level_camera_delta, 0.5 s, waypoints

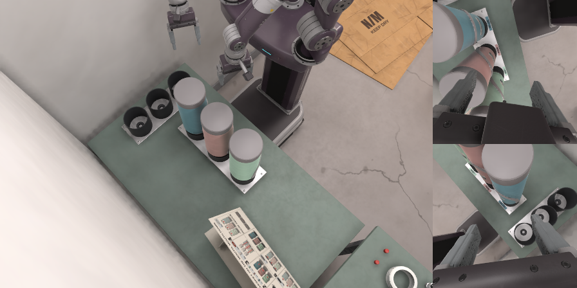R -156 1124 824, 10 88 -46, -98 0 -21, 84. L 23 1110 665, 0 100 0, 96 0 28, 91. Base. Camera 1574, -4 94 35, 100 4 0

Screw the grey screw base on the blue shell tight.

done
